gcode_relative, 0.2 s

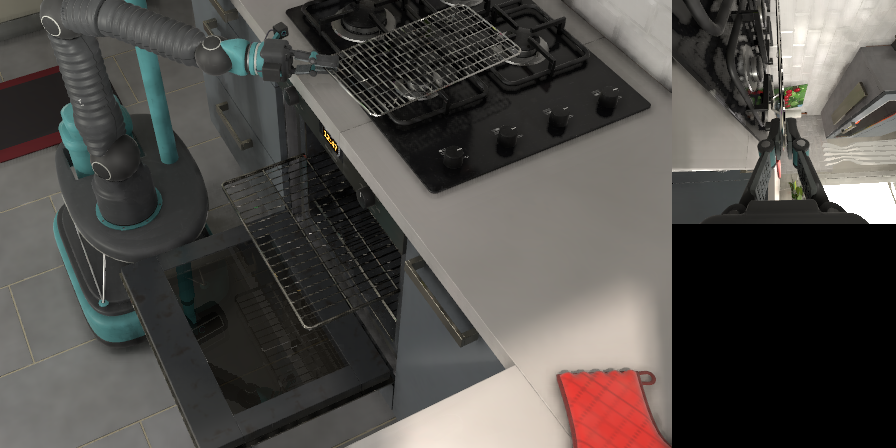R 494 391 986, 60 80 2, -1 -2 100, 5. Camera 1669 -195 2032, -58 29 -76, 46 89 -1

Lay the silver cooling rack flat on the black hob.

G91 G1 X-0.3 Y-0.9 Z-2.9 A0.0 B0.0 C0.0 S0.4
